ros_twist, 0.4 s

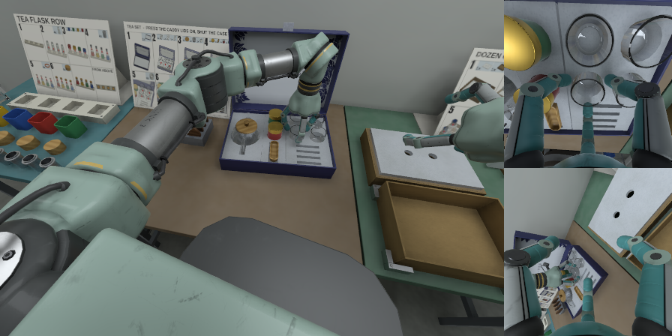R 514 -210 248, 77 13 -63, -62 -8 -78, 95, tips 0 -56 147, 49 28 147, -48 28 147. L 612 71 65, 0 1 -100, 73 -68 -1, 57, tips 0 36 147, 32 -18 147, -31 -18 147. Base. Head 22 52. Camera 96 26 514, 56 23 -79, 37 -93 0

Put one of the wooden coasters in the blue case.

right_twist: {linear: {x: 0.000, y: 0.000, z: 0.000}, angular: {x: 0.00, y: 0.00, z: 0.00}}
right_gripper: {position: 0.096}
right_thumb: {thumb_x: 0.000, thumb_y: 0.000, thumb_z: 0.000}
right_index: {index_x: 0.000, index_y: 0.000, index_z: 0.000}
right_middle: {middle_x: 0.000, middle_y: 0.000, middle_z: 0.000}
left_twist: {linear: {x: 0.000, y: -0.001, z: 0.090}, angular: {x: 0.00, y: 0.00, z: 0.00}}
left_gripper: {position: 0.057}
left_thumb: {thumb_x: 0.000, thumb_y: 0.000, thumb_z: 0.000}
left_index: {index_x: 0.000, index_y: 0.000, index_z: 0.000}
left_middle: {middle_x: 0.000, middle_y: 0.000, middle_z: 0.000}
cmd_vel: {linear: {x: 0.000, y: 0.000}, angular: {z: 0.000}}
head: {pan: 0.00, tilt: 0.00}
